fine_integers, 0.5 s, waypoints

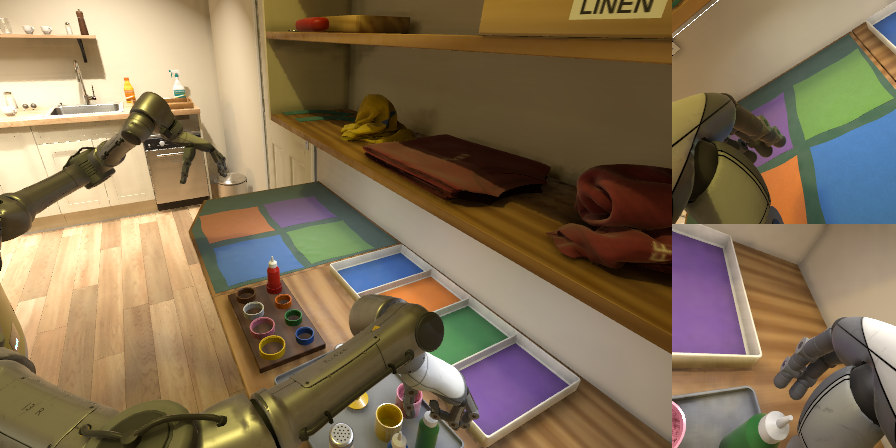R 685 -624 109, 0 0 -100, 64 -76 -1, 60, tips 12 13 134, 26 89 136, 7 88 136, -11 43 71. L 637 243 302, 0 0 -100, -100 0 0, 104, tips 9 10 133, 25 -112 135, 7 -113 135, -11 -113 131. Base. Camera 280 -839 699, 56 69 -46, 78 -62 2
68523,-62434,10860,-29472,-10759,59,5992,1234,1252,13398,2608,8890,13551,663,8838,13571,-1084,4328,7086,63727,24261,30235,22210,-22208,-36,10370,877,990,13309,2492,-11246,13485,653,-11256,13531,-1134,-11324,13129,0,0,0

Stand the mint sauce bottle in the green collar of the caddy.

68532,-62355,7448,-29516,-10760,12,6004,1240,1311,13407,2606,8906,13552,660,8842,13567,-1084,4327,7096,63675,24288,30261,22202,-22198,-17,10370,877,990,13309,2492,-11246,13485,653,-11255,13531,-1134,-11324,13129,1,-1,-1
